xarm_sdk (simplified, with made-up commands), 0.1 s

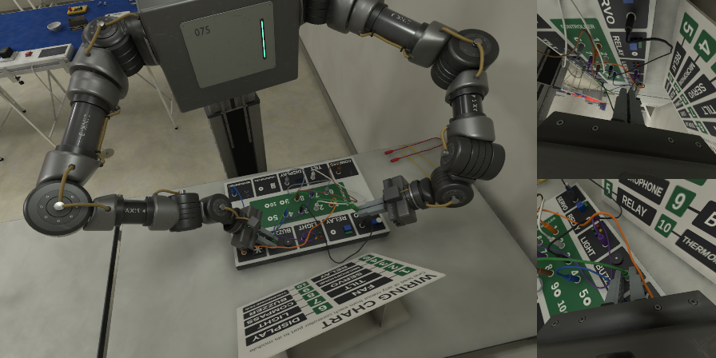R 473 -55 69, 38 58 -72, 84 -54 0, 11. L 524 186 168, -34 -69 -64, 90 -44 0, 2. Base. Camera 774 -129 831, -55 15 -82, 36 93 -6
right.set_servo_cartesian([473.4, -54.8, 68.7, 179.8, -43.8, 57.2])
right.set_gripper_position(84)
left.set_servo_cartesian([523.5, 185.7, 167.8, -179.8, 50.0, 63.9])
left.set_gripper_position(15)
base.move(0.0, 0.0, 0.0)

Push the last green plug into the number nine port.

right.set_servo_cartesian([473.6, -54.7, 57.6, 179.9, -43.4, 57.2])
right.set_gripper_position(0)
left.set_servo_cartesian([524.5, 185.7, 167.3, -179.7, 50.0, 63.9])
left.set_gripper_position(0)
base.move(0.1, 0.0, 0.0)
